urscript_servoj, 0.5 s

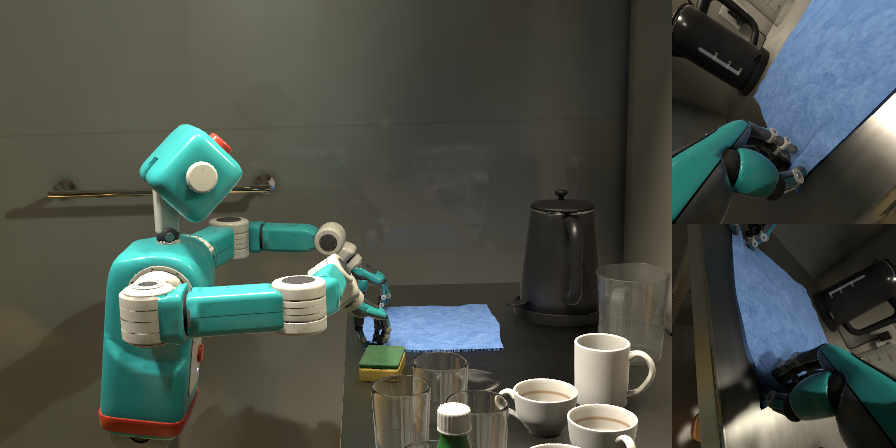R joints 97 -2 -93 84 -124 64 -119, 375 139 12, 4 3 -100, 83 56 5, 11, tips 10 19 82, 14 41 83, 3 41 83, -8 40 80, -19 41 72. L joints 86 85 -81 91 87 -48 3, 384 356 11, 5 -1 -100, -100 6 -5, 12, tips 9 -18 82, 14 -40 83, 3 -40 82, -9 -40 80, -18 -41 72. Torso joints 258. Camera 377 -1461 564, -4 98 -21, 100 3 -3
servoj([1.7013, -0.0358, -1.6188, 1.4663, -2.1667, 1.1221, -2.0781]) # right
rq_move(209) # right
set_thumb([0.010, 0.019, 0.082]) # right
set_index([0.014, 0.041, 0.083]) # right
set_middle([0.003, 0.041, 0.083]) # right
set_ring([-0.008, 0.040, 0.080]) # right
set_little([-0.019, 0.041, 0.072]) # right
servoj([1.5076, 1.4865, -1.4082, 1.5933, 1.5172, -0.8370, 0.0581]) # left
rq_move(206) # left
set_thumb([0.009, -0.018, 0.082]) # left
set_index([0.014, -0.040, 0.083]) # left
set_middle([0.003, -0.040, 0.082]) # left
set_ring([-0.009, -0.040, 0.080]) # left
set_little([-0.018, -0.041, 0.072]) # left
set_torso([0.258])

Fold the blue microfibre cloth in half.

servoj([1.6860, -0.0548, -1.6138, 1.4214, -2.1710, 1.1115, -2.1035]) # right
rq_move(255) # right
set_thumb([0.010, 0.027, 0.082]) # right
set_index([0.014, 0.031, 0.082]) # right
set_middle([0.003, 0.031, 0.083]) # right
set_ring([-0.008, 0.029, 0.080]) # right
set_little([-0.018, 0.031, 0.072]) # right
servoj([1.5031, 1.4620, -1.4104, 1.5635, 1.5180, -0.8314, 0.0514]) # left
rq_move(255) # left
set_thumb([0.010, -0.022, 0.082]) # left
set_index([0.013, -0.031, 0.082]) # left
set_middle([0.003, -0.033, 0.083]) # left
set_ring([-0.009, -0.029, 0.081]) # left
set_little([-0.018, -0.034, 0.072]) # left
